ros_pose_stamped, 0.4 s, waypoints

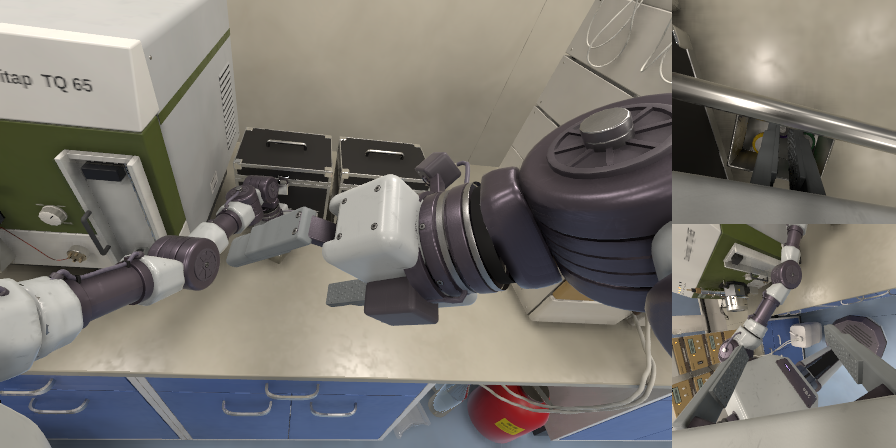R 363 11 531, -24 67 -70, 61 -46 -64, 104. L 664 385 12, 16 -23 -96, -94 -33 -8, 12. Camera 242 -113 767, 58 43 -69, 69 -72 12
right_pose: {position: {x: 0.3626, y: 0.0106, z: 0.5308}, orientation: {x: -0.853, y: -0.351, z: -0.018, w: 0.385}}
right_gripper: {position: 0.1040}
left_pose: {position: {x: 0.6643, y: 0.3848, z: 0.0117}, orientation: {x: 0.803, y: -0.579, z: 0.132, w: 0.046}}
left_gripper: {position: 0.0120}

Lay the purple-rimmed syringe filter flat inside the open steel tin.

right_pose: {position: {x: 0.3629, y: 0.0109, z: 0.5308}, orientation: {x: -0.853, y: -0.351, z: -0.018, w: 0.385}}
left_pose: {position: {x: 0.6573, y: 0.3858, z: 0.0551}, orientation: {x: 0.802, y: -0.581, z: 0.136, w: 0.025}}
left_gripper: {position: 0.0115}
